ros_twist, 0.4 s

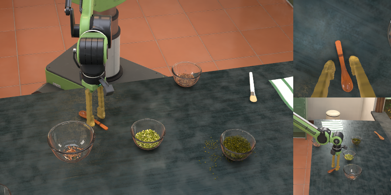R 532 -794 25, 0 1 -100, -13 -99 -1, 30. Camera 1217 -1700 1075, -37 66 -65, 86 51 3

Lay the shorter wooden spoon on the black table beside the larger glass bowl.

twist: {linear: {x: 0.000, y: 0.001, z: 0.167}, angular: {x: 0.00, y: 0.00, z: 0.00}}
gripper: {position: 0.030}
